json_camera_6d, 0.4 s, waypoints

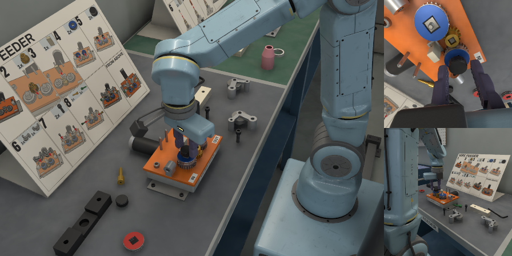R -23 32 885, 3 75 66, 71 45 -54, 31. Camera 698, -3 -75 -66
{"arm": {"position": [-0.023, 0.032, 0.885], "rotation": [0.702, -0.481, 0.526, 0.712, 0.447, -0.541], "gripper": 0.031}}

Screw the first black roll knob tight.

{"arm": {"position": [-0.027, 0.036, 0.878], "rotation": [0.127, -0.657, 0.743, 0.992, 0.064, -0.113], "gripper": 0.031}}
